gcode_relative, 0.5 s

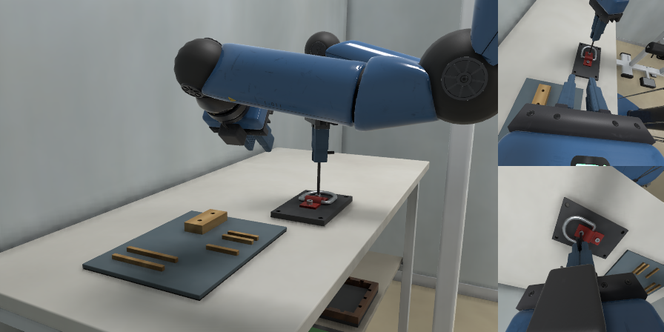R 526 -208 954, 0 0 -100, -53 85 0, 5. L 566 27 1021, 0 -82 -57, -100 0 0, 24. Camera 240 760 1159, 42 -88 -22, -91 -43 0

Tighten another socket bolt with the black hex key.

T1 G91 G1 X0.7 Y-0.2 Z-0.3 A-0.1 B0.0 C58.6 S0.0
